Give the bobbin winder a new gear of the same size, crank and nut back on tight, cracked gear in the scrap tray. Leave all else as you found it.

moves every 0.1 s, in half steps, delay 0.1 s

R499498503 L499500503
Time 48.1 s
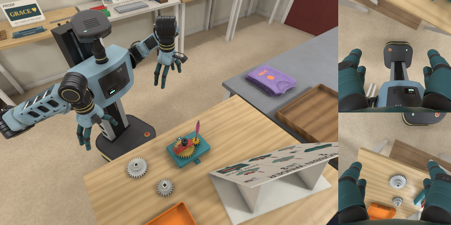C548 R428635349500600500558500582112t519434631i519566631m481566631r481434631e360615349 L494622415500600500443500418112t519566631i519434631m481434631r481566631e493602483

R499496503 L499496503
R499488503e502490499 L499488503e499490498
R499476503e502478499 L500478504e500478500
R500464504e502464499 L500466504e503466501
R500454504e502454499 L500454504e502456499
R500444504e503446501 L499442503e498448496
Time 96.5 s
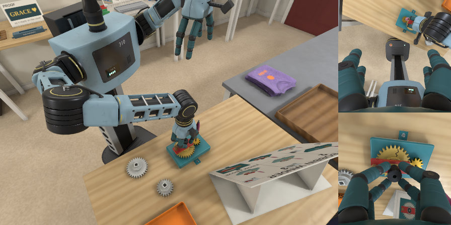C548 R509651349506600504577493563013t519485631i519514631m481514631r481486631e438571322 L515566382500600500442500418112t519566631i519434631m481434631r481566631e514546450

Rt500505500i500495500m500496500r500505500
hold
Ri500495500m500496500r500505500
Rt500505500i500495500m500495500r500505500
Rt500505500i500495500r500505500
Rt500505500i500495500m500496500r500505500
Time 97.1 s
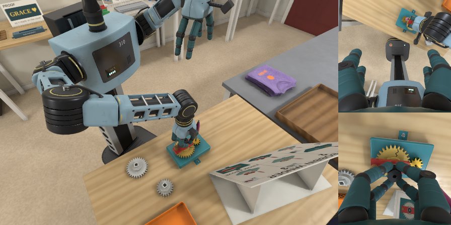C548 R509651349506600504577493563003t519491631i519509631m481510631r481491631e438571322 L515566382500600500442500418112t519566631i519434631m481434631r481566631e514546450

R498500501498492501500m500495500r500501500
R499500503497450497500t500503498i500494497m500495498r500506497
R499500503494402496500t500507496i500488493m500489494r500512493e502506499
R498500501491368495500t500512494i500481490m500484491r500519490
R498498501491356495500
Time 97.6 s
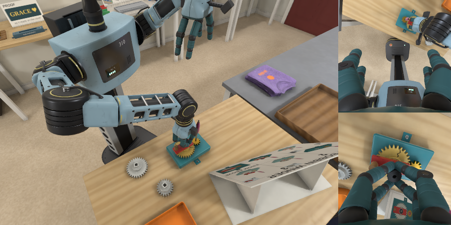C548 R509651349506600504559493581000t519494631i519507631m481506631r481494631e437572322 L515566382500600500442500418112t519566631i519434631m481434631r481566631e514546450

R498498501491354495500
R499498503491354495500
R498498501491352495500
R498498501491352493500
R501498502491352493500
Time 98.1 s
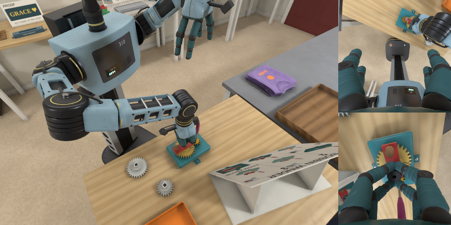C548 R509651349505600504454499589000t519496630i519506631m481506630r481495631e437575320 L515566382500600500442500418112t519566631i519434631m481434631r481566631e514546450

R499500503491354493500m500487494
R499500503491354495500r500515492e502510499
R499500503491352495500
R499500503491352495500
R499500503491352493500
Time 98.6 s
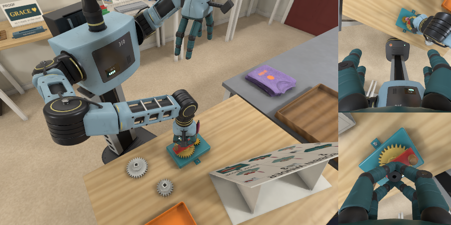C548 R509651349506600504400506498000t519497630i519505631m481504630r481496630e437578320 L515566382500600500442500418112t519566631i519434631m481434631r481566631e514546450

R498500501491354493500
R498500501491354493500
R498500501491352495500e503504501
R498500501491360495500
R500494500494402496500m500485492
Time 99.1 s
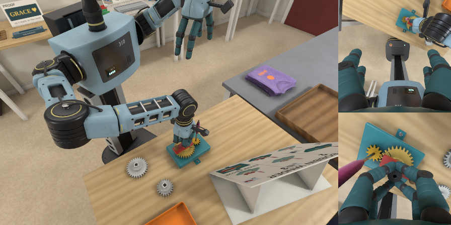C548 R509651349506600504459506409000t519497630i519507632m481505631r481495631e436581319 L515566382500600500442500418112t519566631i519434631m481434631r481566631e514546450

R498490501
hold
R499492503500498500500t500508496i500483491m500487493r500516492
Rt500509496i500482491m500485492r500518491
hold
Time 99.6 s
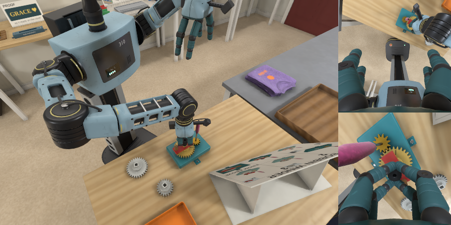C548 R509650349506600504501504400000t519497630i519507632m481505631r481494631e436580319 L516566382500600500442500418112t519566631i519434631m481434631r481566631e514546450

hold
R498498501503548501500r500517491
R498498501507596501500t499504497i500487493m500491494r500511493
R498500501510630502500t499496499i500498497m500501498r500500497
R498500501510638504500t500489501i500509500m500508500r500491500
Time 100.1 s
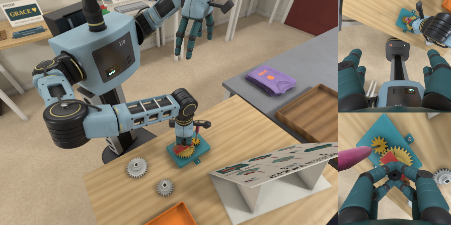C548 R509650349506600504477505403000t519497630i519505631m481505630r481496631e436580319 L515566382500600500442500418112t519566631i519434631m481434631r481566631e514546450

R499500503510642504500t500490502i500511501m500510502r500488502
R499500503509642507500i500511502r500488503e504490505
R499500503509642507500
R498498501509642507500t500499500i500502500r500498500
R498498501509642507500
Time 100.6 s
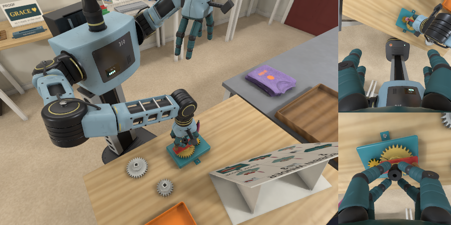C548 R509650349507600505404508474012t519486631i519514631m481514631r481485631e436579319 L515566382500600500442500418112t519566631i519434631m481434631r481566631e514546450

R498498501509642507500i500499500e505486507
R498498501509642505500r500501500
R498500501509642505500
R499500503509642507500
R499502503509640507500
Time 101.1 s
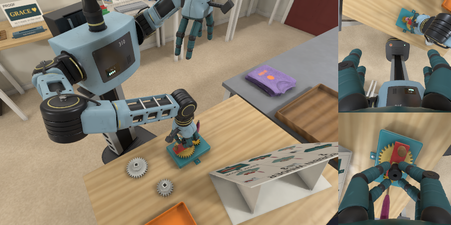C548 R509650349507600504432502573013t519486631i519514631m481514631r481486631e436576320 L515566382500600500442500418112t519566631i519434631m481434631r481566631e514546450

R499504503509640507500e511488511
R499504503507634506500
R498502501504594505500
R498500501503548503500
hold
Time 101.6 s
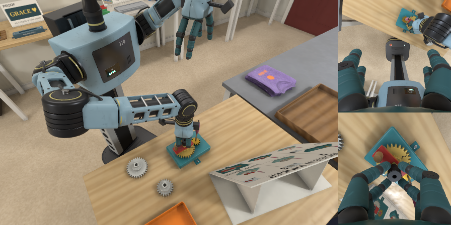C548 R509651349506600503524495597012t519486631i519514631m481514631r481486631e437573321 L515566382500600500442500418112t519566631i519434631m481434631r481566631e514546450

hold
R498500501500500500500
Rt500505500i500495500m500494500r500505500
hold
Rt500505500i500495500r500505500
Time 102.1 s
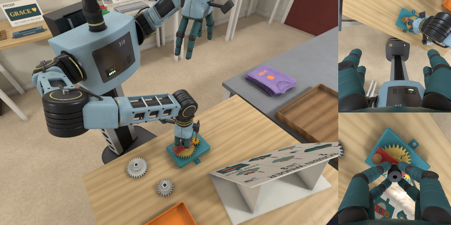C548 R509651349506600504531494595009t519488631i519512631m481512631r481488631e437573321 L515566382500600500442500418112t519566631i519434631m481434631r481566631e514546450

Rt500505500i500495500m500494500r500505500
R499498503499492498500t500505500i500495500m500495500r500505500
R499498503497454497500t500501499i500498499m500498499r500502499
R499498503494410496500t500505498i500493497m500492497r500507497
R498500501492378497500t500508496i500488494m500487494r500512494
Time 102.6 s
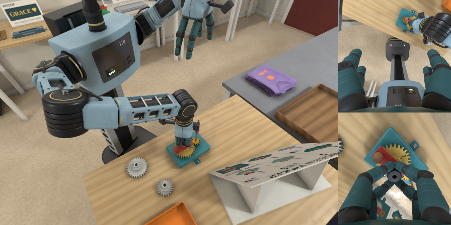C548 R509651349506600504516495599000t519493631i519508631m481507632r481492631e437573321 L515566382500600500442500418112t519566631i519434631m481434631r481566631e514546450

R498500501491366495500t500510496i500485493m500485493r500515493
R498498501491362495500t500510496i500484492m500485492r500516492
R498498501491362495500i500484492m500484492r500517492e502508499
R498498501491362495500
R499498503491362495500t499509495
